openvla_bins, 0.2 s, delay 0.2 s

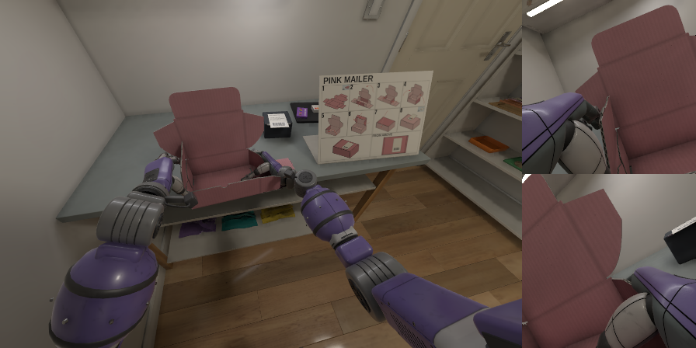R -61 -27 621, -95 20 21, -8 -87 49, 96, tips 18 -9 123, 21 108 123, 4 107 125, -13 107 122. L -218 12 486, 5 19 98, 40 90 -19, 96, tips 15 10 123, 21 -96 126, 4 -106 125, -12 -107 122. Base. Head -11 46. Camera 1231, 0 -70 -72

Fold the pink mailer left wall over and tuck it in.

128 128 128 128 128 128 255 128 128 128 128 128 128 128 128 128 128 128 128 133 127 131 115 120 152 243 128 129 128 129 127 128 128 128 128 128 128 128 128 128 128 128 128
